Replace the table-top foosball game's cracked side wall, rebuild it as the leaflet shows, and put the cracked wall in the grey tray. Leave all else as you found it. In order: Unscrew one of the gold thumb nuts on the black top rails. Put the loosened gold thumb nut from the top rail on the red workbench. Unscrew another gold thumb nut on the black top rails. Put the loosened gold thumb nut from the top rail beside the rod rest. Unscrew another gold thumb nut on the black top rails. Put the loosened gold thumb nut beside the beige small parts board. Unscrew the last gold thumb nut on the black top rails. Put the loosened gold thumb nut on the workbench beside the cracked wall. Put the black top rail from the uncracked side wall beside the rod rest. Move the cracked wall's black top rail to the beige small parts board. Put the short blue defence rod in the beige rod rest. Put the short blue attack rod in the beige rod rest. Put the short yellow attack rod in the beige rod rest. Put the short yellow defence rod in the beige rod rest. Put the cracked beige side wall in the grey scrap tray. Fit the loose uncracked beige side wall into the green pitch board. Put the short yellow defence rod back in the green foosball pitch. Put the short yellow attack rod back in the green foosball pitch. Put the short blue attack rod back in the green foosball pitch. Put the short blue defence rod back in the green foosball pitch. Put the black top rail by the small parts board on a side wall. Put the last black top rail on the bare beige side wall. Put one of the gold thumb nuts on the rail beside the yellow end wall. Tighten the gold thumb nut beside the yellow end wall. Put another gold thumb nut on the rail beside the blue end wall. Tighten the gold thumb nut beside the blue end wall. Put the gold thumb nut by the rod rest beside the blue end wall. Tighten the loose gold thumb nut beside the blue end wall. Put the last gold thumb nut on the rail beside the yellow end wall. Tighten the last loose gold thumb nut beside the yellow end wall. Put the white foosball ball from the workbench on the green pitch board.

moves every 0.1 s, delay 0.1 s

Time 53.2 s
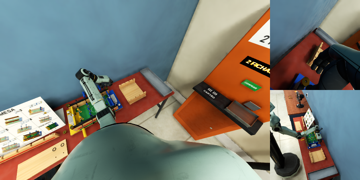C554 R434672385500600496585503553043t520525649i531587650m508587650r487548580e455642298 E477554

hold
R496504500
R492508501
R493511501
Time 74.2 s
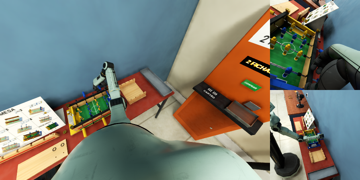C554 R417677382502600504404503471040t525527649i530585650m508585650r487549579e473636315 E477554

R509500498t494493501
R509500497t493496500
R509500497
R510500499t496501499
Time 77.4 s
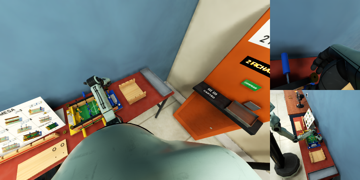C554 R431678388500600497539503592040t520526649i530585650m508585650r487549579e466653289 E477554

R499500500499523498500t500504500i500495500m500496500
R499500500500508499500t500508500i500492500m500492500
Rt500511500i500490500m500490500
R501499500t500510500i500495500m500495500
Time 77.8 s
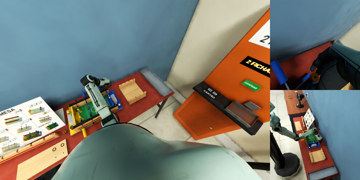C554 R431678387500600497558502582026t520533649i531578650m508578650r487549579e462650291 E477554

R500499500t500503500i500495500m500495500
R499500500500497500500i500499500m500499500
R499500500500484500500t500505498i500496499m500496498r500500498
R500500500500469500500t501511496i499495498m500494497r500500496
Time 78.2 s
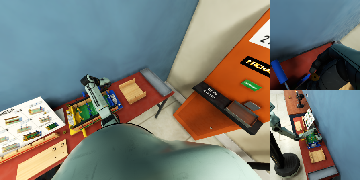C554 R431678387501600497549502587020t520536649i531574650m508576650r487549579e464651290 E477554

R501500499500463500500t501509497
R501500499500462500500t501510497r500500497
R501500500500463500500t501511497i499496499m499493498r500500497
R501500500500464500500r500500497
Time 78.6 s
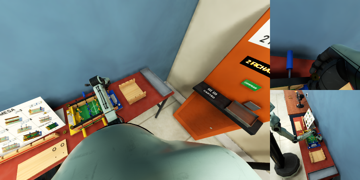C554 R430678389504600498494503600017t520538648i530572649m508576649r487549574e472656287 E477554

R501499500500463501500t500512497i500495499r500500497
R501499500500463501500r500501497
R501500501500464501500i500494498m500492497r500501497
R501500502500464501500
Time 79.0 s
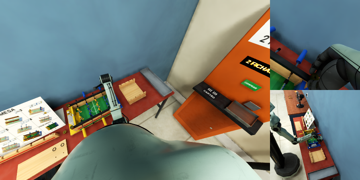C554 R429678389505600500442502581017t520538648i531572649m508575650r487550571e478655290 E477554

R501499502500464501500i499495498m500493497r500501497
R501499502499463500500
R501500502499462500500
R501499502499461501500t499514496i499497499m500494498r500501499
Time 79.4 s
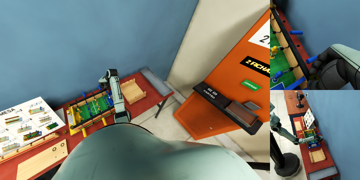C554 R427678389504600502407503537017t521537648i531571649m508574649r487551568e480649302 E477554

R500499502499462501500
R500499503500464500500
R500499503500465500500
R499499503499468500500
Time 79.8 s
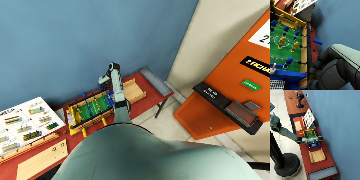C554 R426678388502600504402503482017t521537648i531572649m508574650r487551567e478636316 E477554

R499499503499473500500
R498499503500476500500
R498499502500476500500
R498499502500480499500
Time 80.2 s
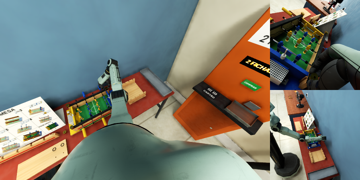C554 R425678387500600504417502445017t522538648i531572649m509574650r487551567e473622326 E477554

R498498502500490499500
R498496501t497513496
R498495501
R498495501
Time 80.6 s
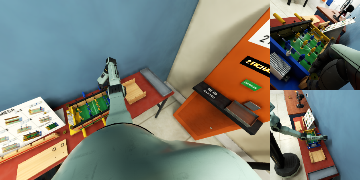C554 R426677387500600504422503438017t521538648i531572649m509575650r487551567e472617328 E477554

hold
hold
hold
R498493501
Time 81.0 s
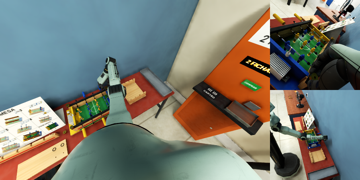C554 R426677387500600504422503438017t521538648i531572649m509575650r487551567e472617328 E477554

R498488502
R502485508500501500500
R506486513500503500500t499512497m499491496
R506491511500509500500
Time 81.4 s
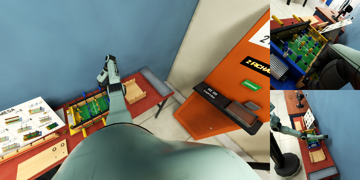C554 R427672390500600504420503439017t519538648i530572649m508576650r487551567e473613330 E477554

R504496506500515500500
R503499504500518500500
R502499504500518500500
R502499505500518500500
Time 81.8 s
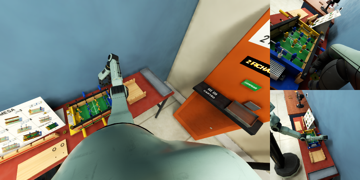C554 R428670394501600504408503461017t518538648i530571649m508575650r487551567e476621327 E477554

R503499506500518500500
R503500506500518501500
R503500506500518501500t501513496
R503500506500518500500
